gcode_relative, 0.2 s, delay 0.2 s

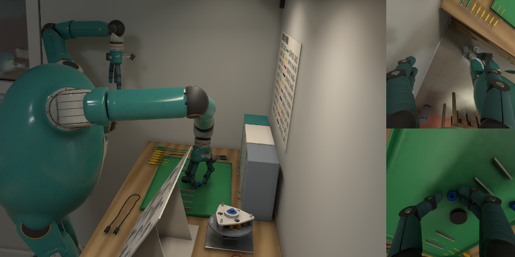R 490 -88 23, 0 -1 -100, -96 -29 0, 30, tips 0 -25 145, 12 23 147, -12 23 146. L 253 375 299, 0 0 -100, 0 -100 0, 126, tips 0 75 145, 12 -74 147, -12 -74 147. Base. Camera -51 -1385 691, 34 89 -31, 94 -34 7

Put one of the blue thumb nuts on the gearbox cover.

T1 G91 G1 X0.0 Y0.0 Z0.0 A0.0 B0.0 C0.0 S0.0
T1 M100 (thumb) 0.0 -3.5 -0.9
T1 M100 (index) 0.0 3.4 -0.8
T1 M100 (middle) 0.0 4.9 -0.8
